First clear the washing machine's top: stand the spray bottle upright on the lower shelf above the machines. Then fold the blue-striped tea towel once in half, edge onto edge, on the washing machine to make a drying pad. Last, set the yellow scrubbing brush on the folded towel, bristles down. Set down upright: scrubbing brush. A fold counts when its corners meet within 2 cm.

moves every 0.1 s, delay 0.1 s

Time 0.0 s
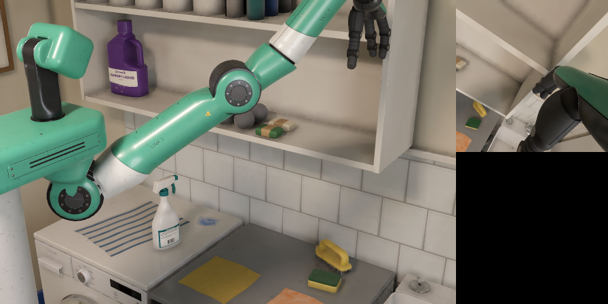C522 R582582596500600500559500581119t521486652i530630654m506630655

hold
R504505496501501500500
R510514491504503499500
R517525485507505498500
R521534480509506497500
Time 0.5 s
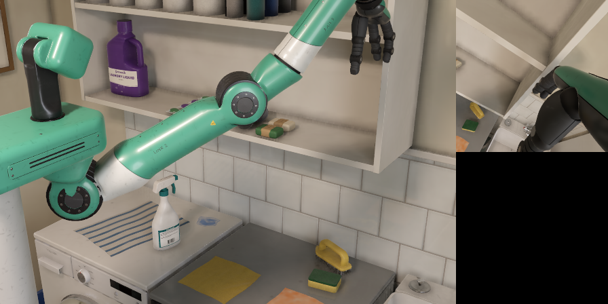C522 R585586593502600504562496579119t521486652i530630654m506630655

R520541478510507498500
R516546480510507499500
R508550485509506500500
R500551489508505501500
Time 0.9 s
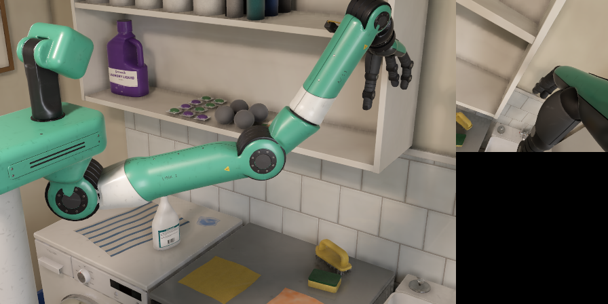C522 R593604585506598518569482570119t521486652i530630654m506630655

R494552494508504502500
R490551499507503503500
R486550504506503504500
R482548509506502504500
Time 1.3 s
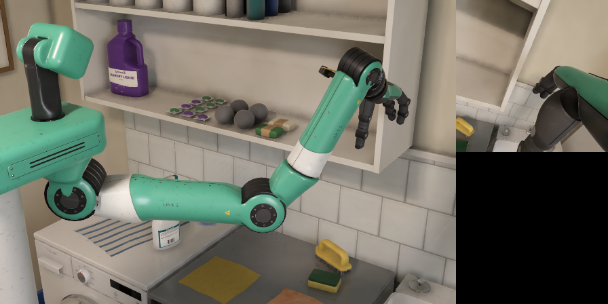C522 R590627584506595529574476563119t521486652i530630654m506630655

R479546512506501505500
R477545515505501506500
R476543517504500506500
R475541520504499506500
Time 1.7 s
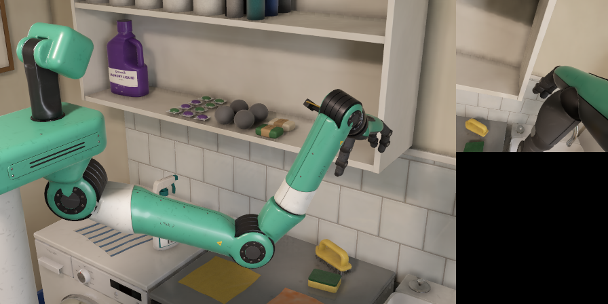C522 R580647589501593537577476559119t521486652i530630654m506630655

R474539521504499506500
R472537522503500506500
R471536523503500507500
R471535524503499507500
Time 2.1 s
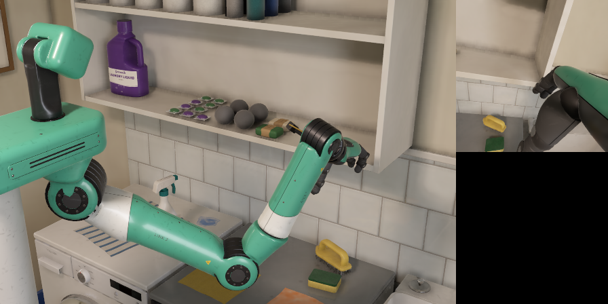C522 R567664598494591542579479558119t521486652i530630654m506630655

R470534525502498507500
R469532525502498508500
R468531525502499508500
R468531525501499507500
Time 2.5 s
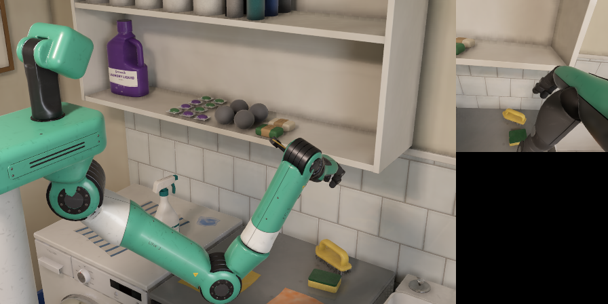C522 R553679609483588545580485558119t521486652i530630654m506630655

R467530525501498507500
R466529525501498508500
R465528524500498508500
R464528524500498508500
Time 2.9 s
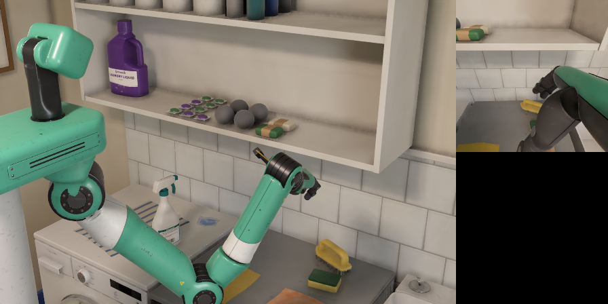C522 R537692620473585546580493560119t521486652i530630654m506630655

R465527524500498508500
R464527525500498508500
R463525526500498507500
R464524527501498507500
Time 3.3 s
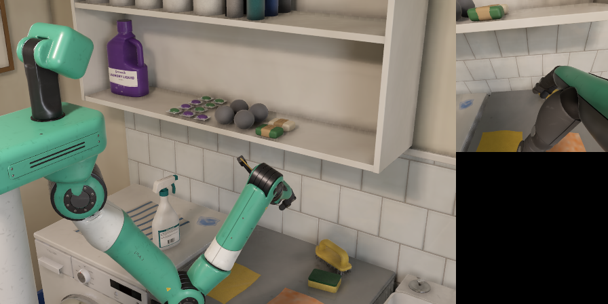C522 R521704631462581544579503562119t521486652i530630654m506630655

R464523528502499506500
R464522530502500506500
R464520531503500505500
R464518532504500504500
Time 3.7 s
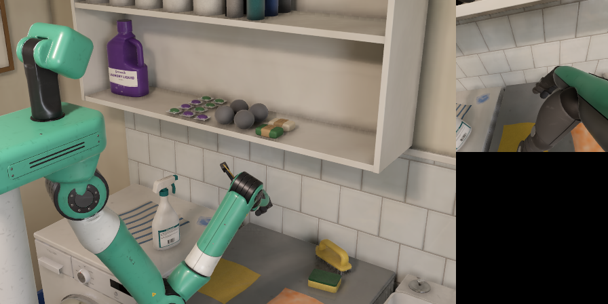C522 R504714643455577546578509563119t521486652i530630654m506630655

R463517532505500504500
R463516532506500504500
R463514533507501503500
R463512533508501502500
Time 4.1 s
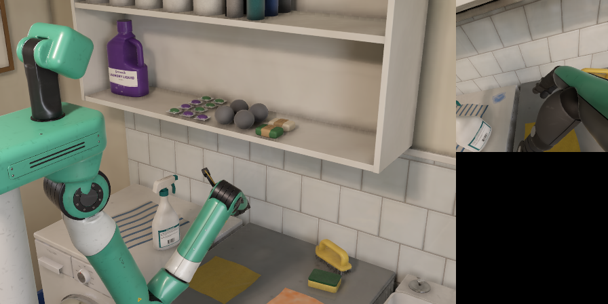C522 R487721657450570551577509563119t521486652i530630654m506630655

R464512533508502502500
R464513534509502502500
R465517534509501502500
R468523532507501501500
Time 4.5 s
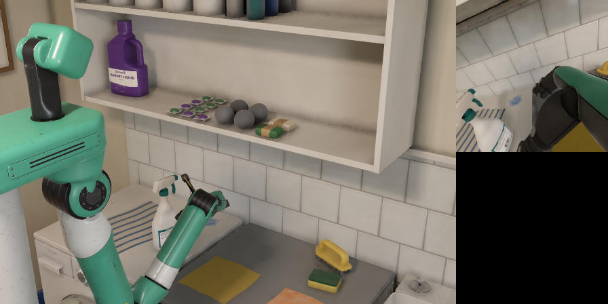C522 R471726672449563559578504563119t521486652i530630654m506630655

R472529529505502501500
R477534525504502501500
R484532519503501500500
R490524513
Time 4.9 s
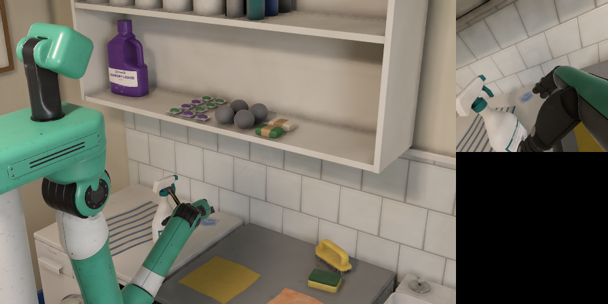C522 R459739684449558564579501562119t521486652i530630654m506630655

R495515507
hold
hold
hold
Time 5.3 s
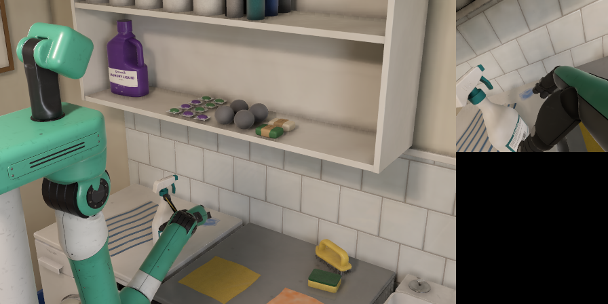C522 R457744687450558565579500561119t521486652i530630654m506630655

hold
R495506508500501500500
R489512517500502500500
R485516524500502500500
R483518527500502500500
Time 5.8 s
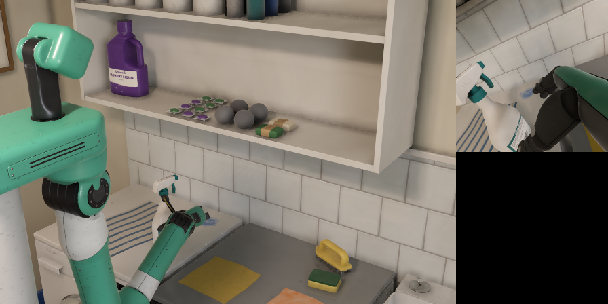C522 R455747691451558565580500560119t521486652i530630654m506630655

R483517526500502500500
R483514524
R484512522
R486511521
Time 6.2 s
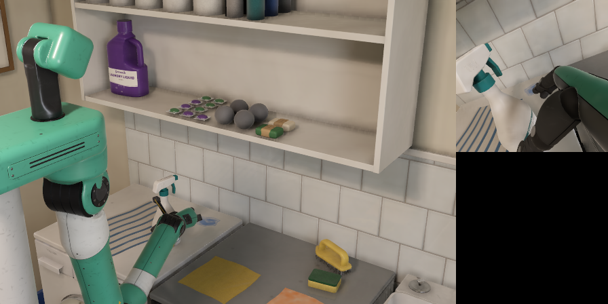C522 R447754702452558566581500558119t521486652i530630654m506630654

R489509518
R490507514
R494504508
hold
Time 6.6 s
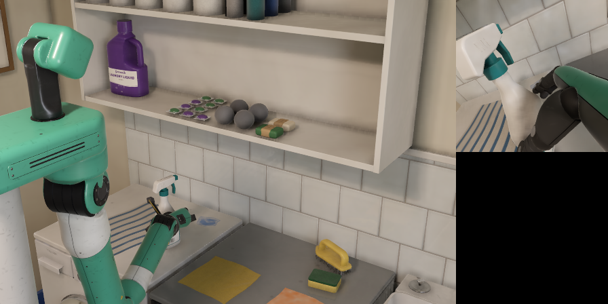C522 R442759710452558566581500558119t521486652i530630654m506630654

hold
Rt500502501i500498501m500497500
Rt500505501i500495501m500495500
Rt500504501m500495500
Rt500507501i500495500m500495500
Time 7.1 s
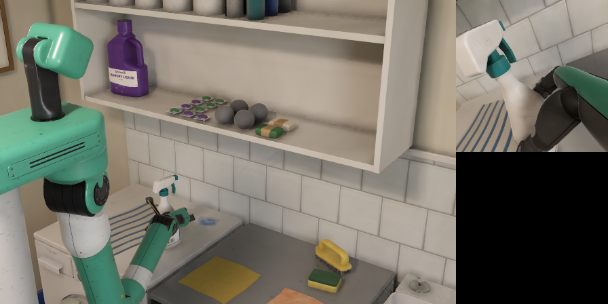C522 R441759710452558566581500558118t521489653i530627654m506627654

Rt500506500i500495500m500495500
Rt500505500i500495500m500495500
Rt500504500i500495500m500495500
Rt500499500i500496500m500495500
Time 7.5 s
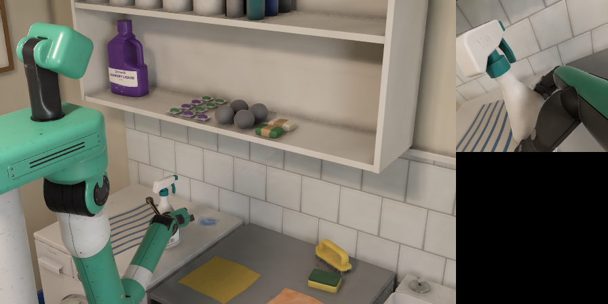C522 R441759710452558566581500558104t522496653i530620655m506621654

Ri500496500m500495500
Ri500501500m500495500
Rt500508501i500497500m500498500
Rt500524502i500487501m500494500
Rt501538500i500477500m500488499
Rt501541499i500474500m500486499
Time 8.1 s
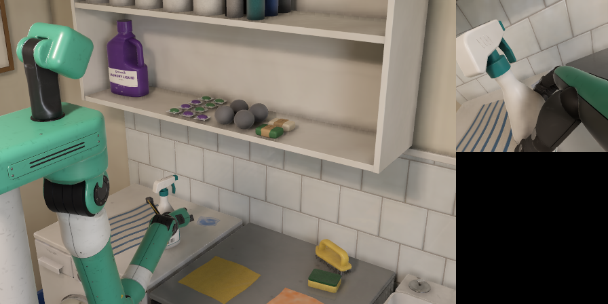C522 R441759710452558566581500558096t522499654i530614655m506616654

Rt502541498i499474500m500485499
Rm500485499
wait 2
R500488500
R500475500500501500500
R497459502501503500500
R495451501500504500500
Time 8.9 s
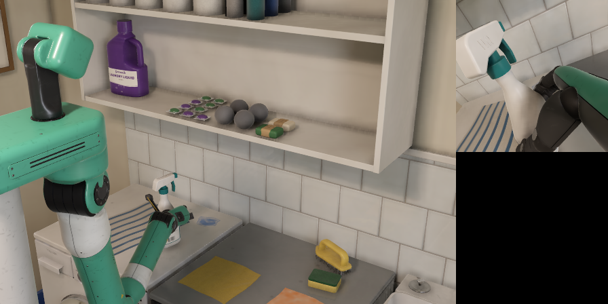C522 R441755710453558567582500558095t520500654i529614655m505616654

R491447501500506500500
R488446502501509500500
R487447504500510500500
R487446504500509500500
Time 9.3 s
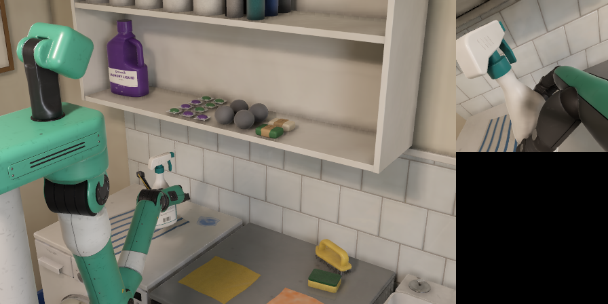C522 R438734711460557571587500549095t520500654i529614655m505616654

R488445504500508500500
R489445505500508500500
R491445505500508500500
R492445505501507500500
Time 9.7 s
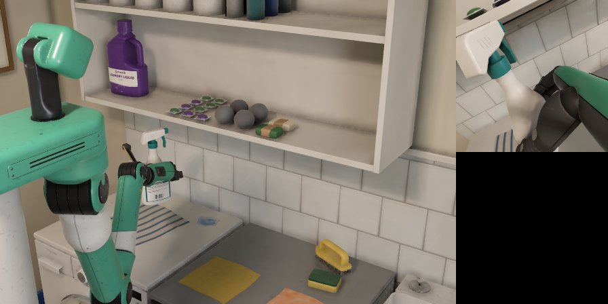C522 R433711713470558576593500537095t520500654i529614655m505616654

R492445505501507500500t505540498
R492446505500507500500
R492445505500507500500
R492446505500507499500
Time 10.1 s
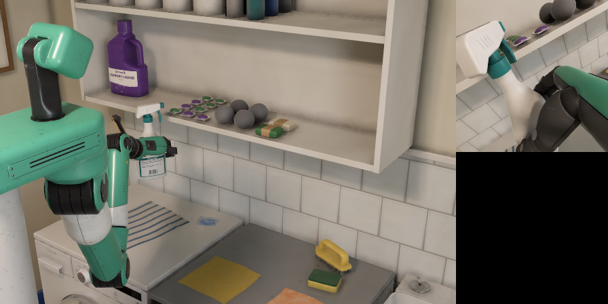C522 R430689715479557579597500526095t520500654i529614655m505616654

R491446505500507499500
R492446504500507500500
R492446504500507500500
R492447505500507500500
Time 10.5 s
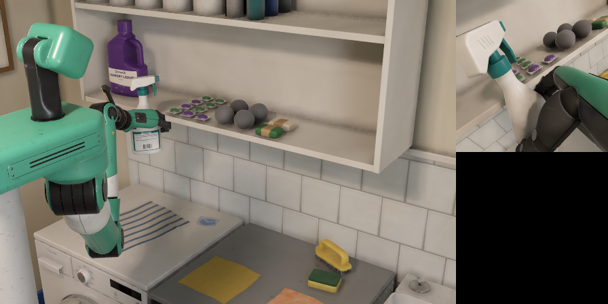C522 R427666717488557581599500515095t520500654i529614655m505616654

R492447505500507500500
R493447507500507500500
R496452515500506500500
R499460524500505500500
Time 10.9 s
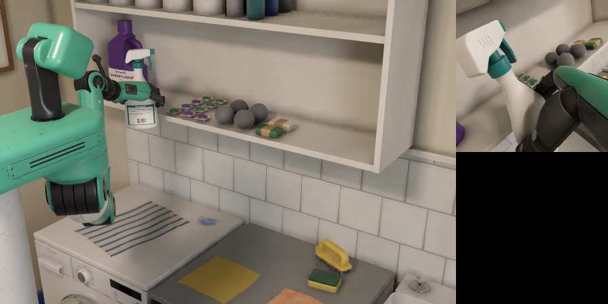C522 R424643720497558582600500504095t520500654i529614655m505616654

R504475533501504499500
R508487539t506540498
R511496541
R511499541
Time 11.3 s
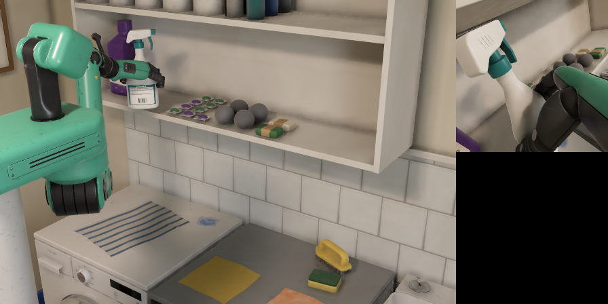C522 R425632734502558581600500498095t521500654i529614655m505616654

R511501540
R512502541
R511502540
R510503537
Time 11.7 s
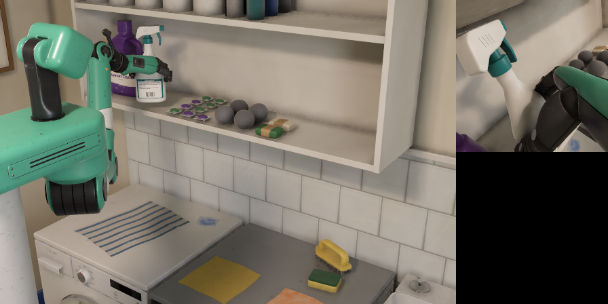C522 R430633753502558581600499498095t522500654i529614655m505615654

R508508525t503540498i500473499
R504512513
R501508505
R501502500
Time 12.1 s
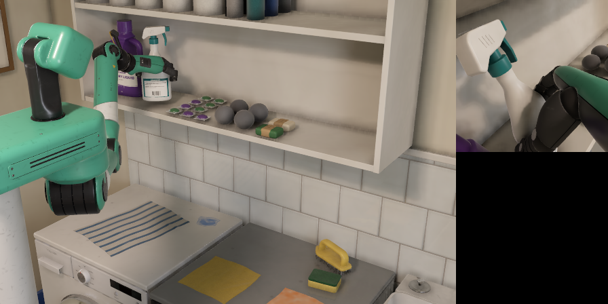C522 R432636765502558582600500498095t522500654i529614655m505615654

hold
R500498499
R500499500
R500500499
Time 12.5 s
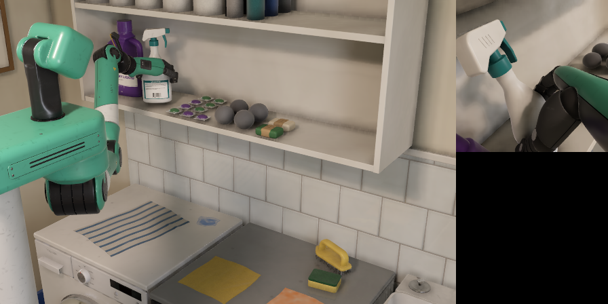C522 R433638765502557582600500498095t521500654i529614655m505615654

R500502499
R500504499
R500504499
R500504499
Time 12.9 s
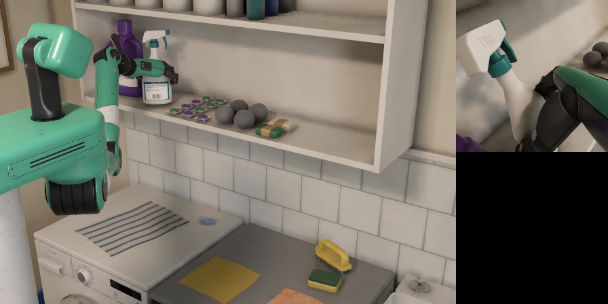C522 R433639765502557582600500498095t521500654i529614655m505615654

R500503499
R500503499
R500503499
R500505499
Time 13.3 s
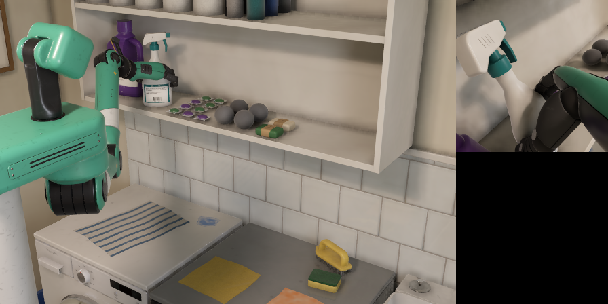C522 R433641765502557582600500498095t522500654i529614655m505615654

R500497499t501540498
hold
hold
hold
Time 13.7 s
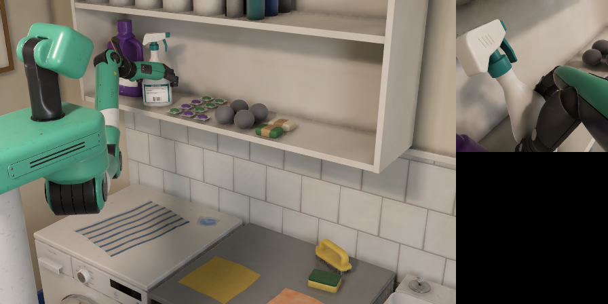C522 R433641765502557582600499498095t521500654i529614655m505615654

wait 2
R499500500t501522501i500485501m501491500
Rt500502500i500499500m500499500
Rt500499500i500501500m500501500
Rt500499500i500501500m500502500
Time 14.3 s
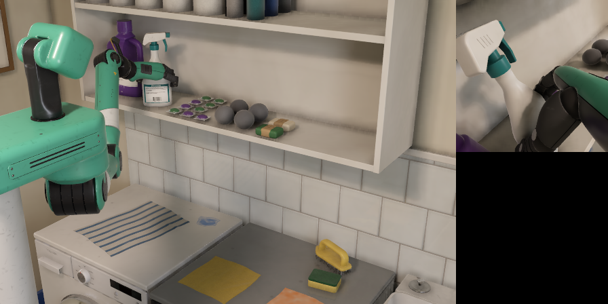C522 R433641765502557582600500498097t521498653i529615655m505616654

Rt500499500i500501500m500502500
Rt500498500i500502500m500502500
Rt500493500i500509500m500508500
Rt500490499i500511499m500512500
Ri500506500
Ri500504499
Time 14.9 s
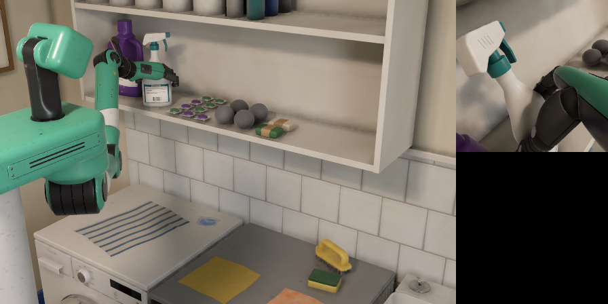C522 R432641765502557582600500498116t521490653i529626654m505626655

Rm501501500
hold
hold
hold
